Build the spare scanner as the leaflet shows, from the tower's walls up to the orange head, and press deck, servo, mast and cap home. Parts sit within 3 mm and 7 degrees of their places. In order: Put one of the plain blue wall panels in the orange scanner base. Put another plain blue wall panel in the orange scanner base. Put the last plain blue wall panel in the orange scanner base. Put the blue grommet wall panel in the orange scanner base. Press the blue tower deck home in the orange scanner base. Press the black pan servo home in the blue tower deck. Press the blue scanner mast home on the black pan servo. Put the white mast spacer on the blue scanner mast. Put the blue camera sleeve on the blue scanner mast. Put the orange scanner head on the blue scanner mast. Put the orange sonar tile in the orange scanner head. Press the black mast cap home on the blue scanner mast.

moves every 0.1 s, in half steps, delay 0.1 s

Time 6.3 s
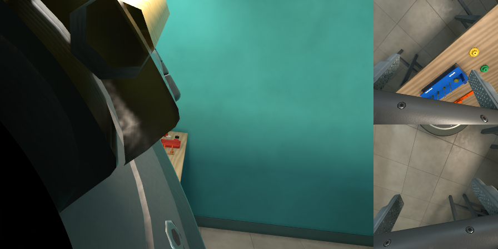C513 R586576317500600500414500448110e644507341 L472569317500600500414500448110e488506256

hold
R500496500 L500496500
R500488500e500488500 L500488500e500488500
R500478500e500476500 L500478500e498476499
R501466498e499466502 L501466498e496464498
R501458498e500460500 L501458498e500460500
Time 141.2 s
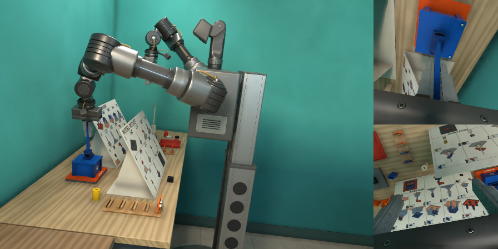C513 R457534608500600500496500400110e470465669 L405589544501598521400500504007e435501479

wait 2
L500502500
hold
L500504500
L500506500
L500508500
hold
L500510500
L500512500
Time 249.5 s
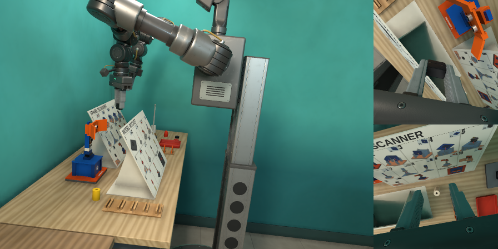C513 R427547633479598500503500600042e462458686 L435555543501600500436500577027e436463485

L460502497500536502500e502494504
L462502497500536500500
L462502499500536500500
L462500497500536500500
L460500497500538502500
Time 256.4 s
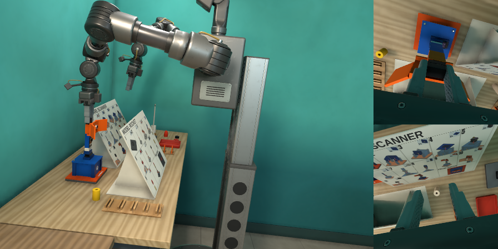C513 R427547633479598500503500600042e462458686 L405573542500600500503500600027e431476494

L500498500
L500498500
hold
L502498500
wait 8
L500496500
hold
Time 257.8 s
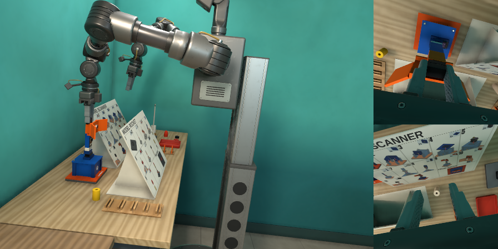C513 R427547633479598500503500600042e462458686 L405573543499600500503500600027e431476494

L500494500
L500494500
L500492500
L500492500
hold
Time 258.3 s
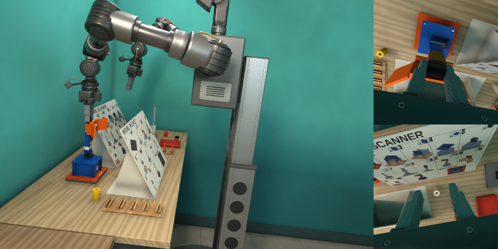C513 R427547633479598500503500600042e462458686 L405572543500600500503500600027e431475494

L500496500
hold
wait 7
L500500500
L502502500
L502502500
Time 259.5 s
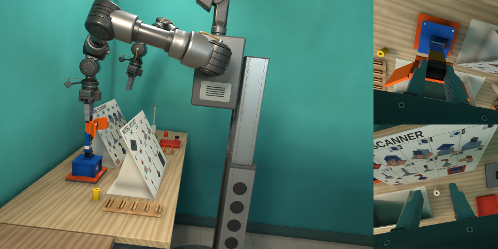C513 R427547633479598500503500600042e462458686 L405571543500600500503500600027e432475494

L500502500
L500502500
L502504500
L502504500
L500504500
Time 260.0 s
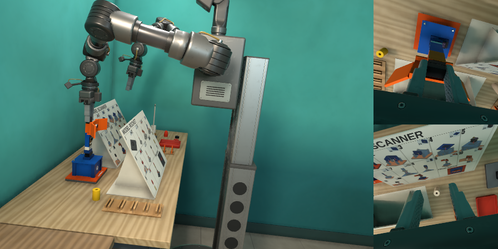C513 R427547633479598500503500600042e462458686 L405572543500600500503500600027e431475494

hold
L500502500
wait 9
L500500500
hold
hold
hold
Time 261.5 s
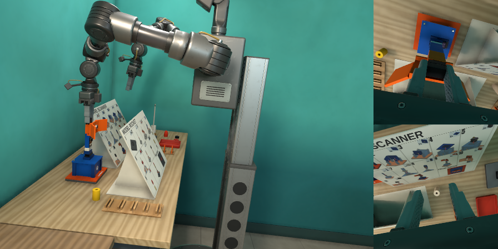C513 R427547633479598500503500600042e462458686 L405573543500600500503500600027e431476494

hold
hold
hold
hold
L500502500
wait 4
L500502498
hold
hold
hold
L500504500
L500506500
hold
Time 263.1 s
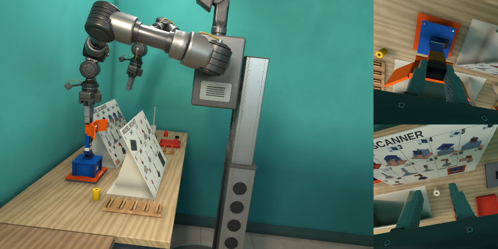C513 R427547633479598500503500600042e462458686 L405573543500600500503500600027e431476494

hold
hold
hold
hold
hold
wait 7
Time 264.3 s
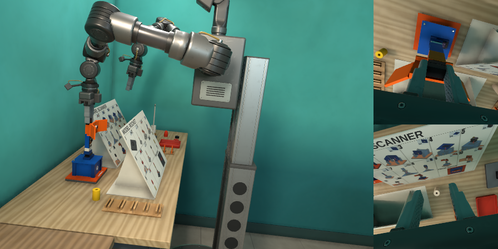C513 R427547633479598500503500600042e462458686 L405573543499600500503500600027e431476494

hold
hold
hold
hold
L500506500
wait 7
L500508500
hold
L502508500
hold
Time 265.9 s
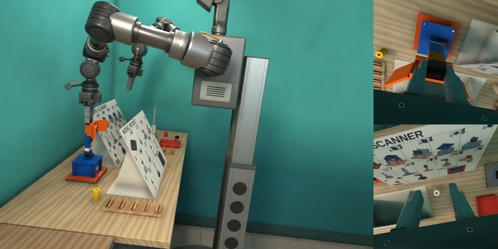C513 R427547633479598500503500600042e462458686 L405573543499600500503500600027e431477494

hold
hold
hold
hold
hold
L500510500
L498510500
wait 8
L500512498
hold
hold
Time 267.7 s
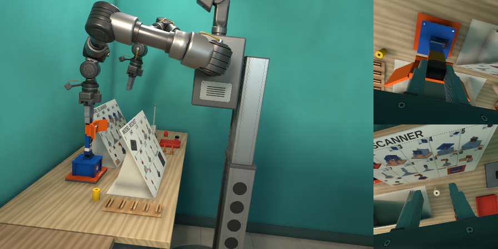C513 R427547633479598500503500600042e462458686 L405573543499600500503500600027e431477494

hold
hold
hold
hold
hold
L498514500
hold
hold
hold
hold
hold
hold
hold
hold
L498516498
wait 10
L500514498
hold
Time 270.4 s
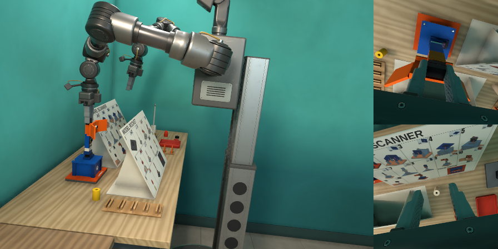C513 R427547633479598500503500600042e462458686 L405573543500600500503500600027e431477494

L498512498
hold
L500510500
L500508500
hold
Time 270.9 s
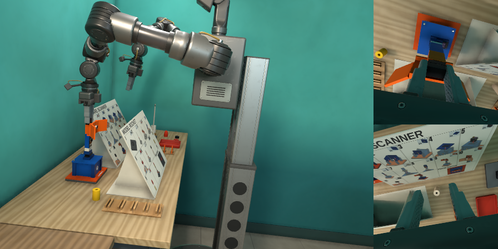C513 R427547633479598500503500600042e462458686 L405573543500600500503500600027e431477494

hold
L498506500
L498504498
hold
L500502498
hold
L500502500
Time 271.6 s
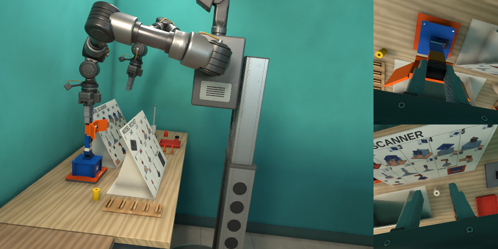C513 R427547633479598500503500600042e462458686 L405573543500600500503500600027e431477494

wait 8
L500500500
L500498500
hold
hold
L500496500
hold
L500496500
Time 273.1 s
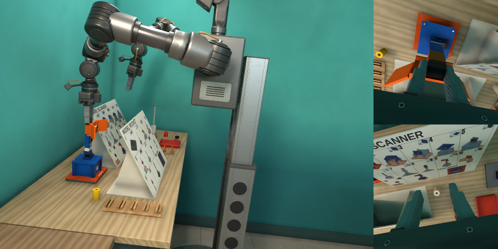C513 R427547633479598500503500600042e462458686 L405573543500600500503500600027e431476494

L500498500
L500496500
hold
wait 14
L500498500
L500494500
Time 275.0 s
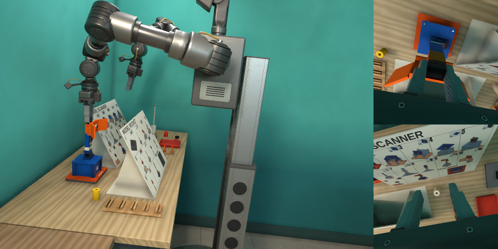C513 R427547633479598500503500600042e462458686 L405573543500600500503500600027e431476494

L500490500
L500490500
L500492500
L500492500
L502490500
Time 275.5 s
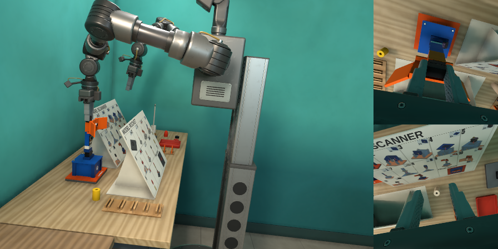C513 R427547633479598500503500600042e462458686 L405571543500600500503500600027e431475494

L502490500
L500490500
L500490500
L500490500
L500490500
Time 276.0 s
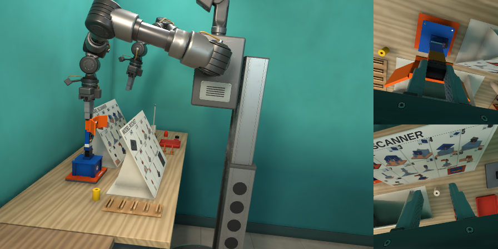C513 R427547633479598500503500600042e462458686 L405569543500600500503500600027e432474493

L500490500
L500490500
L500490500
L502492500
L502492500
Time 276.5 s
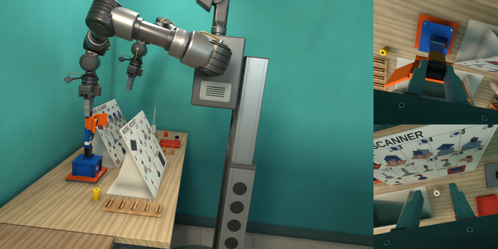C513 R427547633479598500503500600042e462458686 L405566543499600500503500600027e432472493

hold
hold
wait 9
L500500500
L500502500
L500502498500502498500
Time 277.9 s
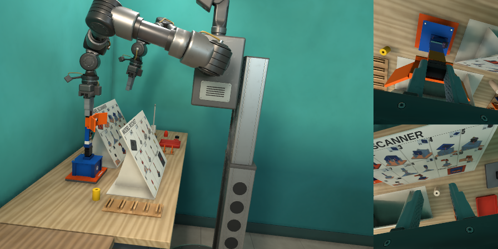C513 R427547633479598500503500600042e462458686 L405566543500600500503500600027e432472493

hold
hold
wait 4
L502500500500498500500
L502502500
L502504500
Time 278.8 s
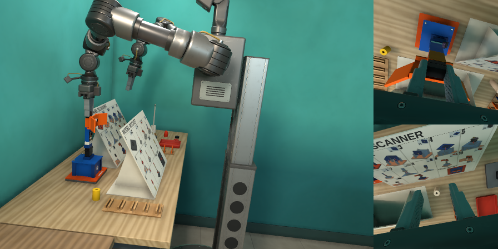C513 R427547633479598500503500600042e462458686 L405566543500600500503500600027e432472493

L500504500
L500506500
L502506500
L502506500
L500506500
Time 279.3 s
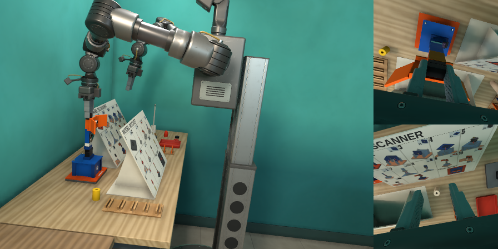C513 R427547633479598500503500600042e462458686 L405568543500600500503500600027e432473493

L500506500
L500504500
L500504500
L500506500
L500506500
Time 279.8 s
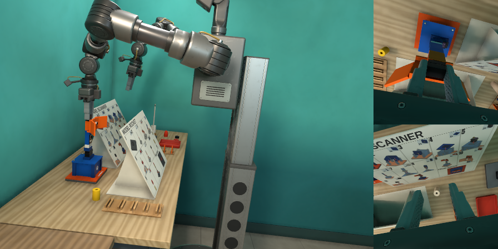C513 R427547633479598500503500600042e462458686 L405570543500600500503500600027e432474494

L500506502
L502504502
L502504500
L502504500
L500506500
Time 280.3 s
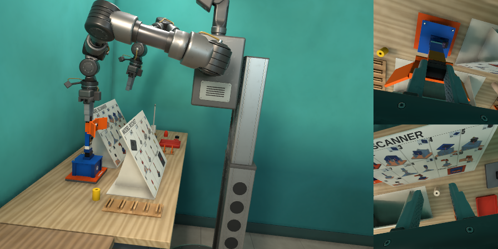C513 R427547633479598500503500600042e462458686 L405572543500600500503500600027e431476494

L500504500
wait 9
L500500500
L500502500
hold
L502502500
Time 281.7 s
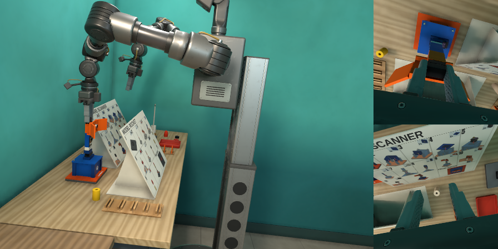C513 R427547633479598500503500600042e462458686 L405573543500600500503500600027e431477494

hold
L500502500
L500502498
hold
hold
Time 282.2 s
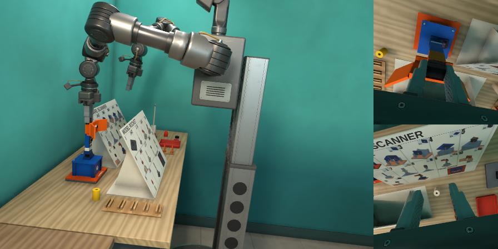C513 R427547633479598500503500600042e462458686 L405573543500600500503500600027e431477494

L500504500
hold
L500506500
hold
L500506500
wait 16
L500504500
hold
L500502500
hold
L500500500
hold
L502498500
hold
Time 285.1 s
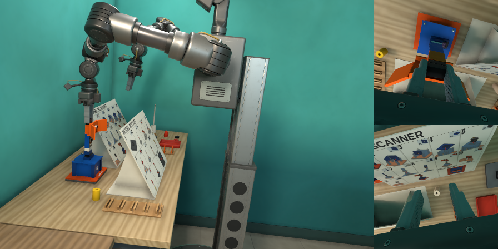C513 R427547633479598500503500600042e462458686 L405573543500600500503500600027e431477494

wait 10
L502496500
hold
hold
hold
hold
hold
L502494500
hold
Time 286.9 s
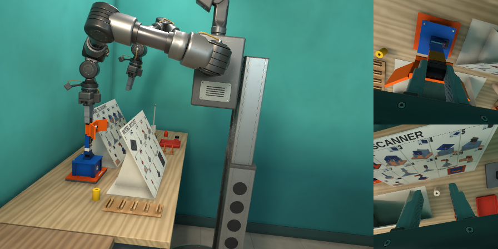C513 R427547633479598500503500600042e462458686 L405573543500600500503500600027e431477494

hold
hold
hold
hold
hold
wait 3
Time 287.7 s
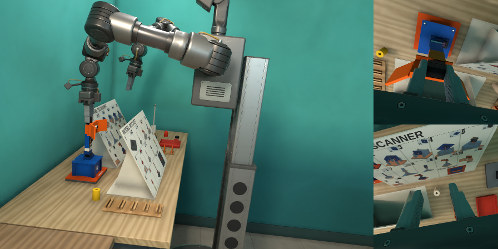C513 R427547633479598500503500600042e462458686 L405573543500600500503500600027e431477494

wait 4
L500498500
hold
L500496500
L502496500
L502496500
L500496500
L500494500
L502494500
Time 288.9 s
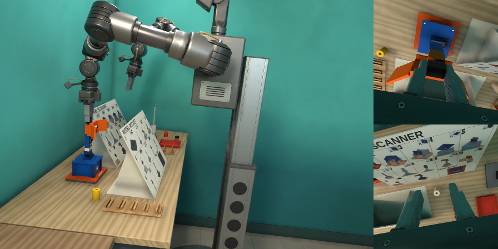C513 R427547633479598500503500600042e462458686 L405572543500600500503500600027e431476494

L502496498
L500496498
L498496500
L500496500
hold
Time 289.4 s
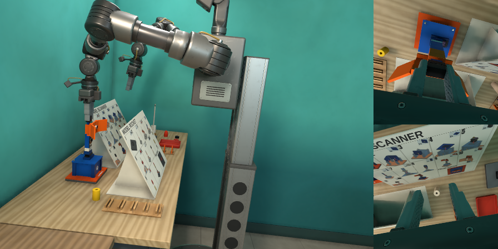C513 R427547633479598500503500600042e462458686 L405571543500600500503500600027e431475494

L500498500
hold
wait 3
L500496500
L500492500
L502488500
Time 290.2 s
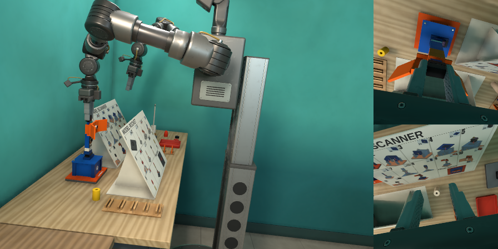C513 R427547633479598500503500600042e462458686 L405570543500600500503500600027e432475494

L502486500
L500484500e504482500
L500484500
L502488500
L502492500
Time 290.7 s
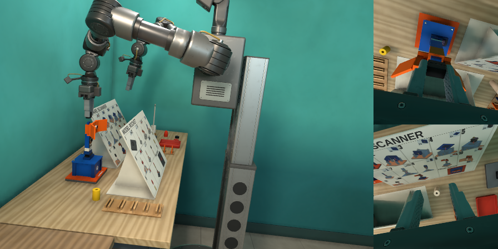C513 R427547633479598500503500600042e462458686 L405566543500600500503500600027e432472494

hold
L500498500
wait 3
L500502500
L500506498
L500510498
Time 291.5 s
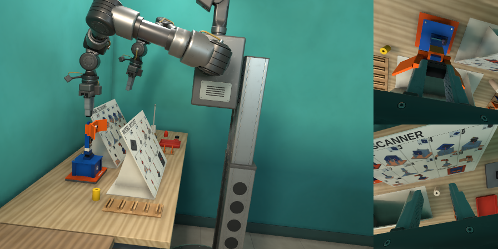C513 R427547633479598500503500600042e462458686 L405566543500600500503500600027e432471494

L500510500
L500512500
L500512500
L500512500
L500510500
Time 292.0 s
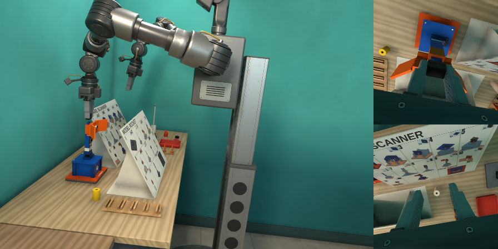C513 R427547633479598500503500600042e462458686 L405568543501600500503500600027e432473494

L502510500
L502508500
hold
hold
hold
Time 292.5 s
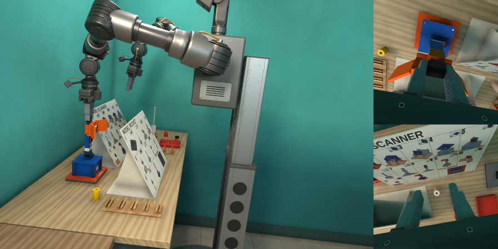C513 R427547633479598500503500600042e462458686 L405571543500600500503500600027e431475494

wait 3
L500500500500500502500
hold
L500502500
L500504500
hold
L500502500
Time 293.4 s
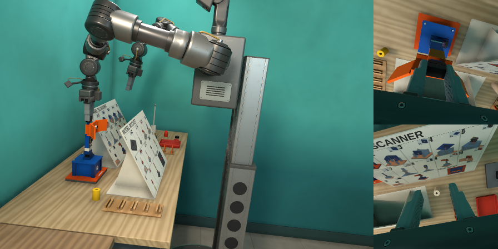C513 R427547633479598500503500600042e462458686 L405571543500600500503500600027e431475494

L500502500
L500504500
hold
L500502500
L500502500
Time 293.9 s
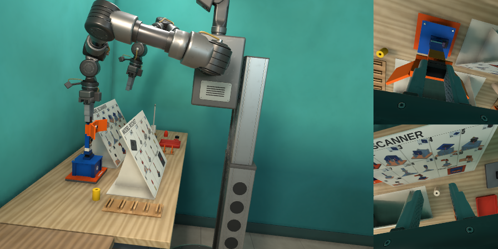C513 R427547633479598500503500600042e462458686 L405572543500600500503500600027e431475494

hold
L502502500
hold
hold
L500500500
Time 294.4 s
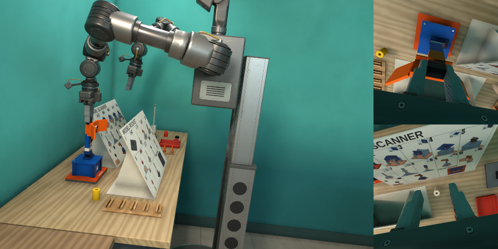C513 R427547633479598500503500600042e462458686 L405573543500600500503500600027e431476494

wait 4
L500502498
hold
L500502498
L500502500
L500502498
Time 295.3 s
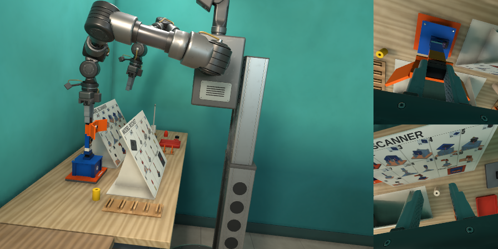C513 R427547633479598500503500600042e462458686 L405573543500600500503500600027e431476494

L500502500
hold
L500504500
hold
L500506500
L500508500
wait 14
L500510500
hold
L500510498
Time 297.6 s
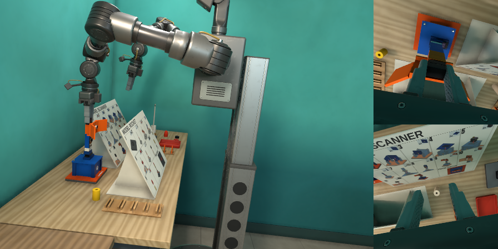C513 R427547633479598500503500600042e462458686 L405573543499600500503500600027e431477494

hold
L500510498
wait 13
L500508498
hold
L500506500
hold
hold
hold
L500504498
hold
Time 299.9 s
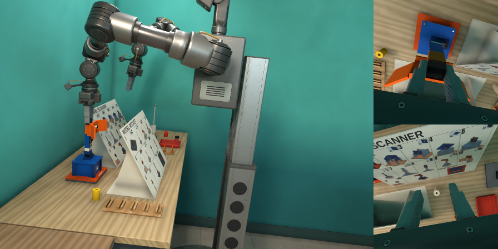C513 R427547633479598500503500600042e462458686 L405573543500600500503500600027e431477494

hold
L500502500
hold
hold
hold
hold
hold
hold
hold
hold
hold
hold
hold
hold
L500500500
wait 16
L498500498
L498498498
hold
L500498500
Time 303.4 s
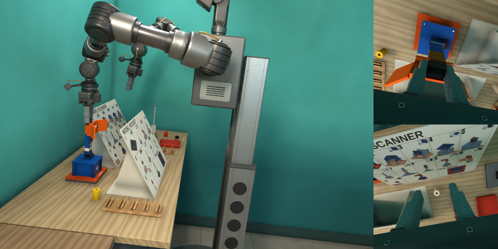C513 R427547633479598500503500600042e462458686 L405573543500600500503500600027e431477494

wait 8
L500498500500500500518
L500500500
hold
hold
hold
hold
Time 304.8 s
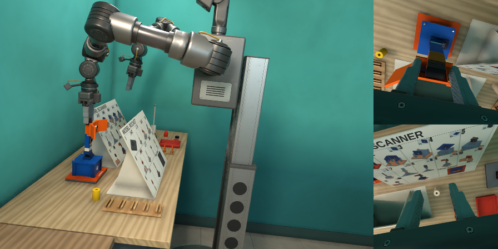C513 R427547633479598500503500600042e462458686 L405573543500600500503500600045e431477494

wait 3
L500486500
L500468498
L500450498
L500438496
L507440484
